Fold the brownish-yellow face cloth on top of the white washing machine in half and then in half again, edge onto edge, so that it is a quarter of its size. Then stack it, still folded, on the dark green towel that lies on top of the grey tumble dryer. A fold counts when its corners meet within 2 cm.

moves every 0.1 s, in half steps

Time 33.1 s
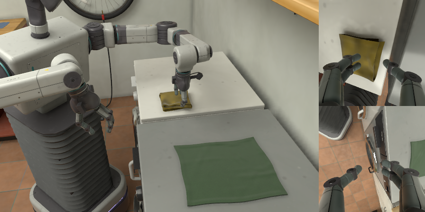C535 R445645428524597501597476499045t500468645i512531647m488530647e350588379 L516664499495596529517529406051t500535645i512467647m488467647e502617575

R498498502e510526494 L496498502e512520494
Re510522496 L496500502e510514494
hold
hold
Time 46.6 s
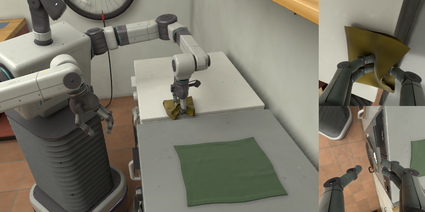C535 R444645427524597502597476499045t500468645i512531647m488530647e350592378 L514673497494597524522525406017t500533645i512500639m488499639e503611577

L493506524i500503499m500503499
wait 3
L493496526
L493488526
L493474524
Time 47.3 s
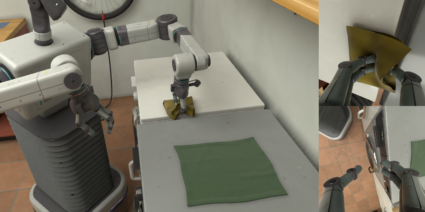C535 R444646428524597502597476499045t500468645i512531647m488530647e350592378 L514672497494597525522526406017t500535646i512501639m488501639e503611577

L493460522t500459484
L496452514t500470487i500506498m500506498
L500454502i500513495m500512495
R502502494500500500500 L502470492m500514494
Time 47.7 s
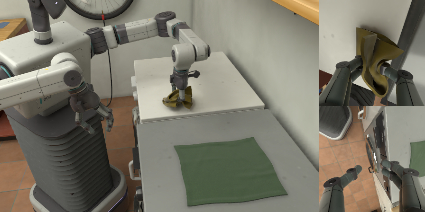C535 R444645429524597501597476499045t500468645i512531647m488530647e350592378 L513663501493596527523528407002t500513642i512494642m488494642e503608579

Lt500478489i500515494m500515494
Lt500477488i500516493m500516493
R496496502 L498496502500498500500
R498496504 L496496506
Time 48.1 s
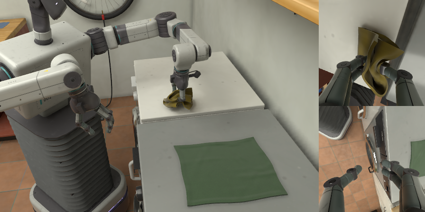C535 R444645428524597501597476500045t500468645i512531647m488530647e350592378 L513663500493596527523528407002t500513642i512494643m488494643e503608577

Lt500476487i500516492m500517492
hold
Li500517492
hold
hold
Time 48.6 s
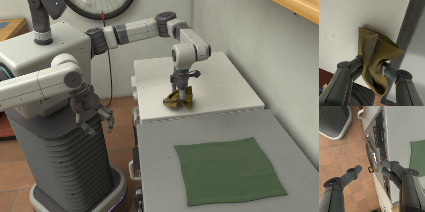C535 R445645428524597501597476500045t500468645i512531647m488530647e350592378 L513663500493596527523528407002t500513643i512494643m488494643e503608577

R496498502
Lt500475487
L500486498498500498500
L504468492494502496500
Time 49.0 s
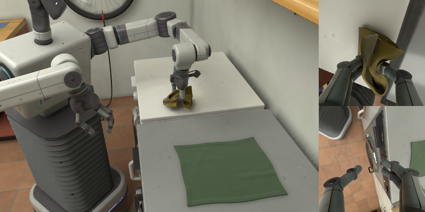C535 R444645428524597501597476500045t500468645i512531647m488530647e350592378 L513662500493596527523528407002t500513643i512494644m488494643e503608578

L506446486488504492500t500475486i500518491m500518491
L509426482484506488500
L515420472480506487500e496470496
L523424455478508487500
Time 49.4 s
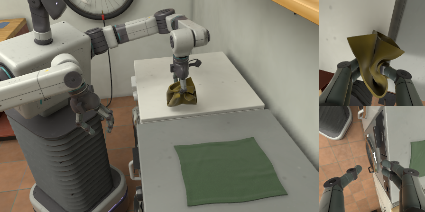C535 R444645428524597501597476500045t500468645i512531647m488530647e350592378 L516650496500599517521516404002t500513643i512494644m488494643e502604579

L532440439476508485500
L540460425473508483500
L544480419473508483500
L545490413473508483500
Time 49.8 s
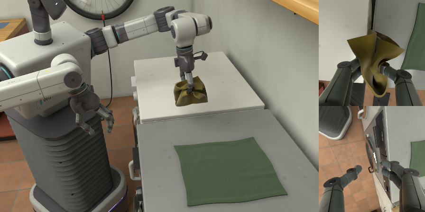C535 R444645428524597501597476500045t500468645i512531647m488530647e350593378 L524641481511599499516497401002t500513643i512495643m488495643e502601573

L545498411476508485500
L545504413478508485500e506502448
L545508413480506487500m500517492
L544510417482504489500
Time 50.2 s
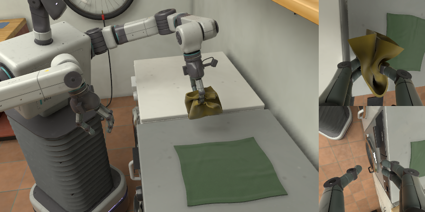C535 R444645428524597501597476500045t500468645i512531647m488530647e350592378 L533641462519597483510480402001t500513643i512495643m488495643e503601563

L544514419484504488500t500474485
L542514423484504488500
L534512433486504490500
L527508449488504492500
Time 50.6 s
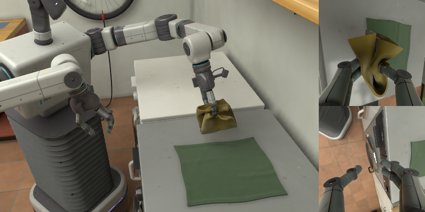C535 R444645428524597501597476500045t500468645i512531647m488530647e350592378 L542645445525593472506470405001t500514643i512495643m488495643e503603552

L515504470
hold
hold
L498496502
